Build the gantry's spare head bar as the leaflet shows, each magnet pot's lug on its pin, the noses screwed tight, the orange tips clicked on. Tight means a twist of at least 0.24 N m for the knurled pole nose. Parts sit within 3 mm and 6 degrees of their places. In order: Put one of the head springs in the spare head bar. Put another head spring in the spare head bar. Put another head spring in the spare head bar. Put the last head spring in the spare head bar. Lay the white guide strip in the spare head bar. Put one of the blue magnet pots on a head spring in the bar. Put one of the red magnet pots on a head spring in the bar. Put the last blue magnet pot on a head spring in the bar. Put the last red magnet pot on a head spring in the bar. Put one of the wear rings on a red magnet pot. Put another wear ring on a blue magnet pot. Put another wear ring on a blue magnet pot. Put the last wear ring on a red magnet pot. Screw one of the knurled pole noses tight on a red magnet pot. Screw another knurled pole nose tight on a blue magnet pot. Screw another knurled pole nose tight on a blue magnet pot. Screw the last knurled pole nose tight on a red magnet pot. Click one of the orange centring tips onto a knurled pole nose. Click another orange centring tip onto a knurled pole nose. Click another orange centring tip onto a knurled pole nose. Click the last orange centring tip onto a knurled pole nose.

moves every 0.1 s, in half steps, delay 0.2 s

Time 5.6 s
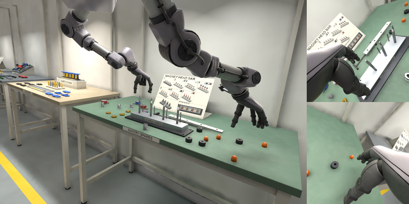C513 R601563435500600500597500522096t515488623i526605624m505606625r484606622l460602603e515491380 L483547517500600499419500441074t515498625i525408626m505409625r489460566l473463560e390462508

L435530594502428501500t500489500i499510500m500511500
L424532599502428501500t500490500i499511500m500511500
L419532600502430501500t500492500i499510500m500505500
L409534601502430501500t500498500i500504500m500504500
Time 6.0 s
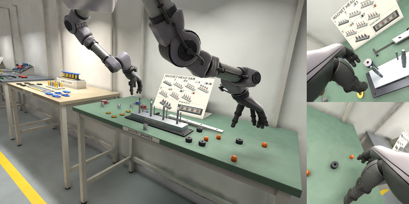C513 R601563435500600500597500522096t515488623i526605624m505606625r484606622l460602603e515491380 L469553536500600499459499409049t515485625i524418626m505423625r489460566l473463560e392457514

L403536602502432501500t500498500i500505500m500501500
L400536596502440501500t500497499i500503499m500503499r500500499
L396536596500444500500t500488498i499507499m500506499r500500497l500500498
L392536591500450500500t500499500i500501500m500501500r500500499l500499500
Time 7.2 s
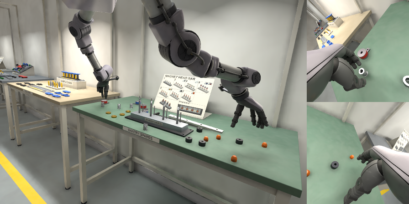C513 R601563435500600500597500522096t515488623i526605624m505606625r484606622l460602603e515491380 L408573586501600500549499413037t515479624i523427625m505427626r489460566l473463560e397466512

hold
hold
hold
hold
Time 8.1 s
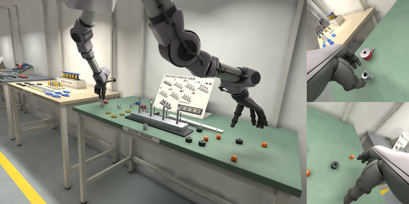C513 R601563435500600500597500522096t515488623i526605624m505606625r484606622l460602603e515491380 L406579589500600500550500413035t515478624i523428625m505428626r489460566l473463560e403476509

L501528498t500496500i499506500m500505500
L500514500t500498499i500502499m500502499
Lt501486496i499507498m500507497r500500498l500500498
Lt501481494i499509497m500510496r500500497
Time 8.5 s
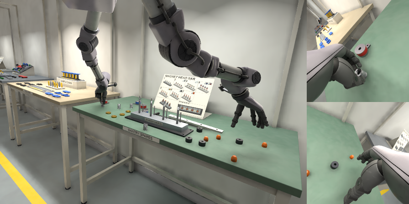C513 R601563435500600500597500522096t515488623i526605624m505606625r484606622l460602603e515491380 L406586589500600500550500413022t515472624i522435626m505435626r489460566l473463560e410483506

Lt502476492i499512497m500513495l500500497
L499496502t502476491i499512496m500514494r500500497
L502478501t502478492i499510497m500513495r500500497l500500498
L511454497t501484495i499507498m500510497l500500498
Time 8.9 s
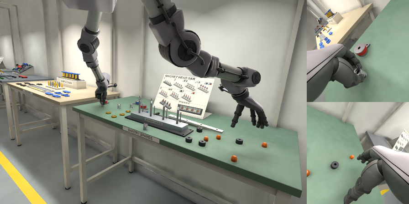C513 R601563435500600500597500522096t515488623i526605624m505606625r484606622l460602603e515491380 L406586589500600500550500413015t516467623i522438624m505436625r489460563l473463557e410483506

L537434485500502500500t500492497i500503499m500506498r500500497l500500498
L570426471498504499500t500493498i500502499m500505498l500500498
L600430456498504499500t500495499i500502500r500499497l500499498
L612440452497504501500t500495499i500501500m500504498l500499498
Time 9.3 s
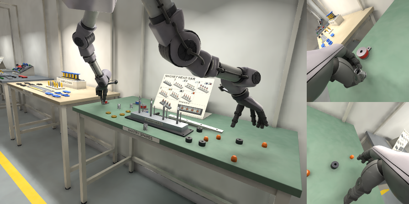C513 R601563435500600500597500522096t515488623i526605624m505606625r484606622l460602603e515491380 L411576587500600501549501413016t515468624i522438625m505436625r489460560l473463555e399468512

L615448447497504501500m500505498r500499498l500499498
L617450443498506499500t500495499m500503499r500499499
L611452439498506499500t500496499r500498500l500499499
L606452432i500500499r500499501l500499500
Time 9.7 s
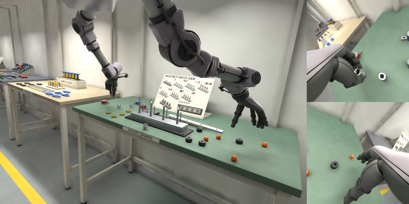C513 R601563435500600500598500522096t515488623i526605624m505606625r484606622l460602603e515491380 L434564577500600501547501412017t515469624i522438625m505436625r488459557l473462552e401455521

L603450421497504501500t500497499i500499500m500503499l500499501
L593452414497504501500r500501502l500500502
L586452407498506499500t500494498i500502500m500505498r500501501
L580452401t501491498i500504499r500500499l500500499
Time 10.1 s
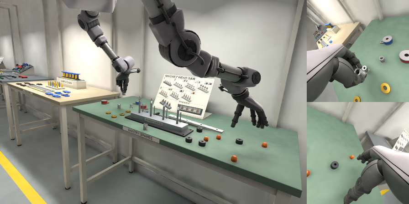C513 R601563435500600500597500522096t515488623i526605624m505606625r484606622l460602603e515491380 L455554563500600500544500410018t515469624i522437625m505436625r488458558l472461552e405453525

L576454397500504500500m500506498r500499498
L575460394500506500500l500499498
L569476397t500492498r500499499
L561494409498504499500t500493498m500505498
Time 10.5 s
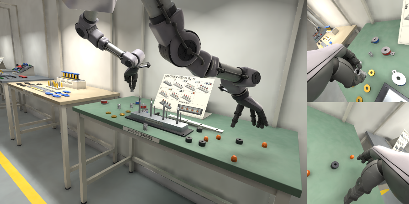C513 R601563435500600500597500522096t515488623i526605624m505606625r484606622l460602603e515491380 L471544543500600500541501409016t516468624i522438625m505436625r488458557l472461552e403475509

L542516436t500495499i500502500r500500499
L523528467500502500500i500501500m500504499
L506522490t500496499r500501501l500500501
Lt500497499i500501500m500503499r500501502l500501501
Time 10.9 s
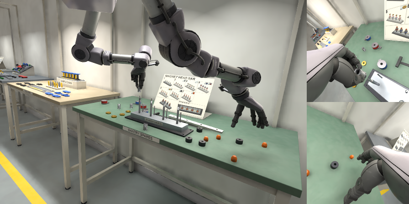C513 R601563435500600500598500522096t515488623i526605624m505606625r484606622l460602603e515491380 L481544527500600500539500408017t516469624i522438625m505437625r488457556l472460551e411497485

Lt500498499i500499500r500501503l500501502
Lt500499499m500502499r500501503l500501502
Lt500499500r500501503l500501503
L501506503t500496499i500501500m500503499
